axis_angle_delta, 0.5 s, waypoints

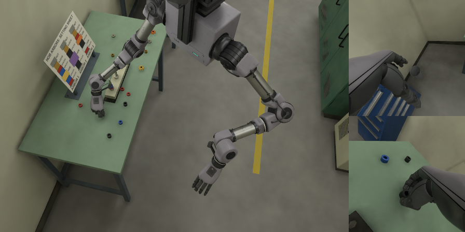R 433 -357 20, 0 0 -100, 67 74 0, 22, tips 15 28 124, 22 66 125, 5 66 125, -11 40 66, -27 37 60. L 408 432 305, 0 0 -100, -100 0 0, 96, tips 15 12 123, 26 -105 124, 5 -106 125, -16 -106 122, -40 -102 103. Base. Camera 854 604 1677, -38 -32 -87, -69 73 3

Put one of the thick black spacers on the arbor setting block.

right position: 0.0 0.0 -0.1; rotation: -0.64 -0.02 0.77 0.1; gripper: 0.4; thumb: 0.2 1.8 -0.5; index: -0.1 -0.8 -0.2; middle: 0.0 -0.8 -0.2; ring: 0.0 0.0 -0.3; little: 0.0 0.0 -0.3
left position: 0.0 0.0 0.0
base: 0.0 -0.1 0.1
